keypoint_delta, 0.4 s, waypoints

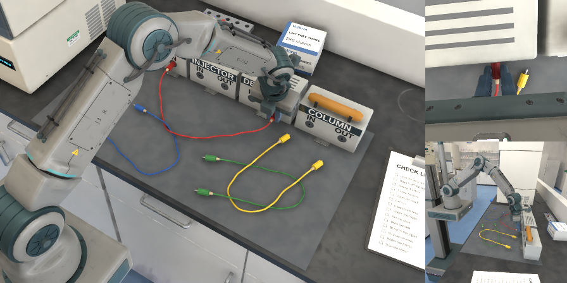R 184 938 816, 13 97 20, 86 0 -52, 13. Base. Camera 1804, 2 79 61, 100 -3 0

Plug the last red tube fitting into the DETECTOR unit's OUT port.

R509500513509500496488500509 B500500500
